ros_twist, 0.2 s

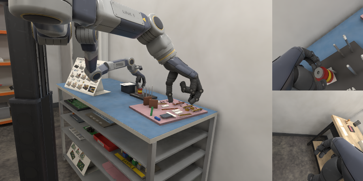R 492 -240 258, 1 0 -100, 100 0 1, 49, tips 15 14 125, 24 79 126, 6 78 125, -10 40 66, -21 40 60. L 383 661 80, 1 1 -100, -74 -68 -1, 34, tips 17 -23 124, 23 -72 125, 6 -71 125, -9 -40 61, -21 -39 56. Base. Camera 344 -817 428, 1 97 -25, 100 0 4

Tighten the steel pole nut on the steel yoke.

right_twist: {linear: {x: 0.002, y: -0.002, z: -0.001}, angular: {x: 0.00, y: 0.00, z: 0.00}}
right_gripper: {position: 0.049}
right_thumb: {thumb_x: 0.000, thumb_y: 0.000, thumb_z: 0.000}
right_index: {index_x: 0.000, index_y: 0.000, index_z: 0.000}
right_middle: {middle_x: 0.000, middle_y: 0.000, middle_z: 0.000}
right_ring: {ring_x: 0.000, ring_y: 0.000, ring_z: 0.000}
right_little: {little_x: 0.000, little_y: 0.000, little_z: 0.000}
left_twist: {linear: {x: 0.004, y: 0.003, z: 0.003}, angular: {x: 0.01, y: -0.01, z: 1.84}}
left_gripper: {position: 0.034}
left_thumb: {thumb_x: -0.005, thumb_y: -0.002, thumb_z: 0.000}
left_index: {index_x: 0.001, index_y: 0.010, index_z: 0.000}
left_middle: {middle_x: 0.000, middle_y: 0.000, middle_z: 0.000}
left_ring: {ring_x: -0.002, ring_y: 0.000, ring_z: 0.009}
left_little: {little_x: 0.000, little_y: 0.000, little_z: 0.007}
cmd_vel: {linear: {x: 0.000, y: 0.000}, angular: {z: 0.00}}
